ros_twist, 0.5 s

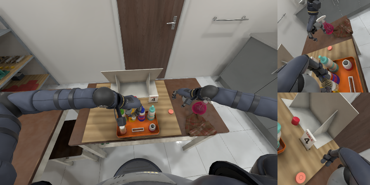R 480 -301 152, 0 0 -100, 92 39 0, 59, tips 15 10 124, 24 84 125, 7 84 125, -10 40 66, -21 39 60. L 378 -5 225, 0 1 -100, -42 91 1, 14, tips 15 -29 124, 25 -57 126, 6 -59 125, -10 -43 56, -22 -42 51. Base. Camera 126 -7 703, 63 -6 -77, -9 -100 0

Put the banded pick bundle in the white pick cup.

right_twist: {linear: {x: 0.000, y: 0.000, z: 0.000}, angular: {x: 0.00, y: 0.00, z: 0.00}}
right_gripper: {position: 0.059}
right_thumb: {thumb_x: 0.000, thumb_y: 0.000, thumb_z: 0.000}
right_index: {index_x: 0.000, index_y: 0.000, index_z: 0.000}
right_middle: {middle_x: 0.000, middle_y: 0.000, middle_z: 0.000}
right_ring: {ring_x: 0.000, ring_y: 0.000, ring_z: 0.000}
right_little: {little_x: 0.000, little_y: 0.000, little_z: 0.000}
left_twist: {linear: {x: -0.020, y: -0.199, z: -0.009}, angular: {x: 0.01, y: 0.00, z: -0.77}}
left_gripper: {position: 0.000}
left_thumb: {thumb_x: 0.000, thumb_y: 0.000, thumb_z: 0.000}
left_index: {index_x: 0.000, index_y: 0.000, index_z: 0.000}
left_middle: {middle_x: 0.000, middle_y: 0.000, middle_z: 0.000}
left_ring: {ring_x: 0.000, ring_y: 0.000, ring_z: 0.000}
left_little: {little_x: 0.000, little_y: 0.000, little_z: 0.000}
cmd_vel: {linear: {x: 0.000, y: 0.000}, angular: {z: 0.000}}
